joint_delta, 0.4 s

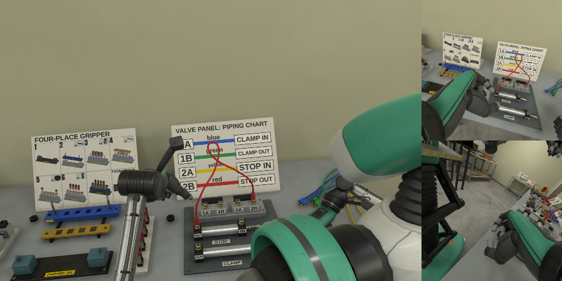R joints 19 31 -27 109 85 -90 -52, 321 -61 916, -26 18 -95, -10 97 21, 8, tips 17 31 107, 18 64 107, 6 43 75, -10 40 66, -21 39 59. L joints -9 62 43 132 85 -77 56, 396 293 1193, 17 -62 -77, -97 -26 0, 15, tips 15 -26 125, 15 -68 126, 7 -44 74, -10 -40 66, -21 -39 59. Torso joints 325. Base. Camera -272 415 1673, 85 -26 -45, -32 -95 -6

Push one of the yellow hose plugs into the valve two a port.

R513563493494537410331500t501500499i500500500m499500500r500500499l500500500 L500500500500500500500499t500501500i500500500m500501500r500500500l500500500
